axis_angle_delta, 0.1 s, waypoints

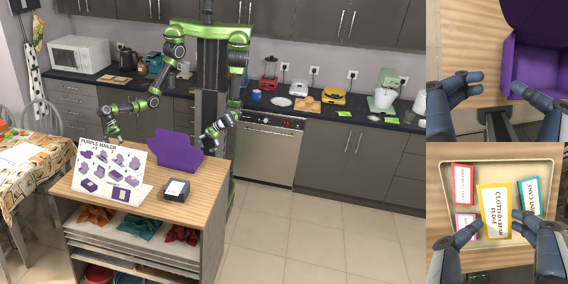R 599 -452 77, 15 -8 -99, 1 -100 8, 45, tips 0 -31 145, 12 31 146, -12 31 146. L 515 150 126, 33 -18 -93, -6 -98 17, 40, tips 0 29 129, 12 -28 131, -12 -28 130. Base. Camera 2192 636 1249, -82 -22 -52, -28 96 4

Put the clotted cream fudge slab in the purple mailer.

right position: -2.8 9.0 3.9; rotation: 0.14 -0.70 -0.70 5.2; gripper: 3.1; thumb: 0.0 1.1 -0.2; index: 0.0 -0.9 -0.2; middle: 0.0 -1.1 -0.2
left position: 0.1 0.0 0.0; gripper: 4.0; thumb: 0.0 0.0 0.0; index: 0.0 0.0 0.0; middle: 0.0 0.0 0.0
base: 0.0 0.0 0.0
